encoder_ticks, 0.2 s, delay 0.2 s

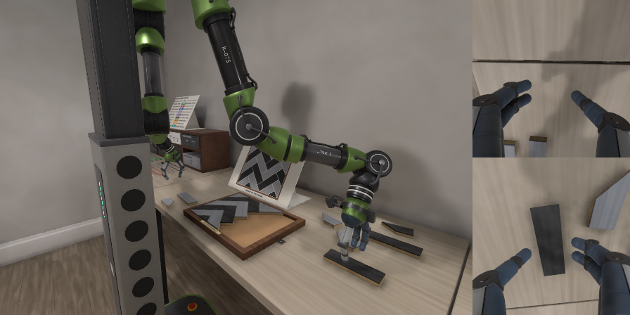R joints 43 10 68 -27 -105 -45, 329 -516 854, 3 0 -100, 100 2 3, 60, tips 0 -39 145, 12 38 147, -12 38 146. L joints 70 -19 98 39 -72 96, 227 444 861, -3 0 -100, 100 -6 -3, 59, tips 0 39 146, 12 -38 146, -12 -38 146. Torso joints 811. Base. Camera -252 -744 1235, 61 77 -21, 78 -62 -1
2541,2159,2821,1746,852,1536,60,0,-39,145,12,38,147,-12,38,146,2846,1832,3167,2489,1232,3145,59,0,39,146,12,-38,146,-12,-38,146,811,0,0,2048

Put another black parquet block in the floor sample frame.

2545,2168,2793,1735,880,1520,60,0,-38,145,12,38,147,-12,38,146,2845,1832,3167,2489,1232,3145,60,0,39,146,12,-38,147,-12,-38,146,811,0,0,2048
